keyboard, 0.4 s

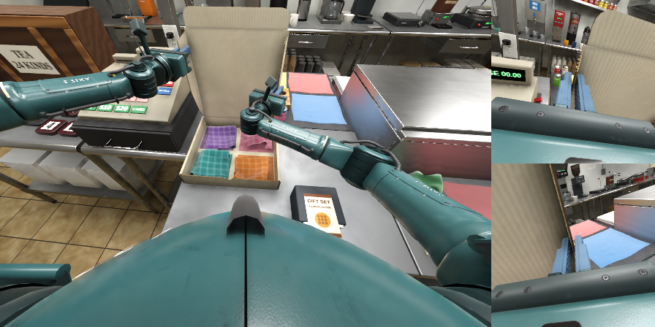R 115 293 561, 48 1 88, 88 -1 -48, 8. L -189 184 590, 27 0 96, 96 1 -27, 8. Base. Head 0 52. Camera 498, 0 79 62, 100 0 0

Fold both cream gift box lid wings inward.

R> a3 w1 e8
